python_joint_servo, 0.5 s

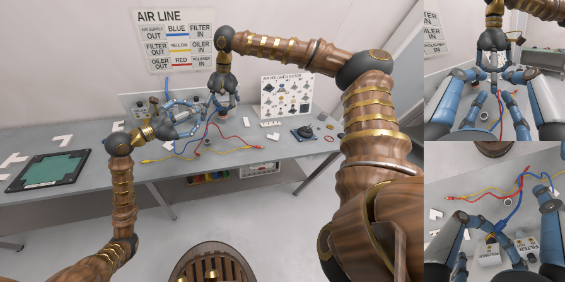R joints 40 105 -85 96 105 -93 26, 698 -158 271, 0 0 -100, 85 53 0, 10, tips 0 -15 161, 115 0 177, 0 15 161, -126 0 173. L joints 32 19 -38 139 58 -69 120, 608 -16 321, 53 -85 -6, -58 -41 70, 53, tips 0 36 179, 36 0 179, 0 -37 179, -36 0 179. Torso joints 305. Base. Camera 116 -14 670, 68 -11 -73, -17 -99 0
right.servo_j([0.692, 1.826, -1.475, 1.681, 1.832, -1.632, 0.452])
right.gripper.move(0.010)
right.move_thumb(0.000, -0.015, 0.161)
right.move_index(0.115, 0.000, 0.177)
right.move_middle(0.000, 0.015, 0.161)
right.move_ring(-0.126, 0.000, 0.173)
left.servo_j([0.552, 0.337, -0.663, 2.428, 1.017, -1.206, 2.096])
left.gripper.move(0.053)
left.move_thumb(0.000, 0.036, 0.179)
left.move_index(0.036, 0.000, 0.179)
left.move_middle(0.000, -0.037, 0.179)
left.move_ring(-0.036, 0.000, 0.179)
torso.move(0.305)
base.move(0.000, 0.000, 0.000)

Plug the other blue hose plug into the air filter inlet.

right.servo_j([0.692, 1.825, -1.475, 1.679, 1.832, -1.632, 0.451])
right.gripper.move(0.000)
right.move_thumb(0.000, 0.000, 0.149)
right.move_index(0.116, 0.000, 0.177)
right.move_middle(0.000, -0.007, 0.143)
right.move_ring(-0.129, 0.000, 0.171)
left.servo_j([0.427, 0.344, -0.694, 2.292, 0.933, -1.012, 2.044])
left.gripper.move(0.054)
left.move_index(0.037, 0.000, 0.179)
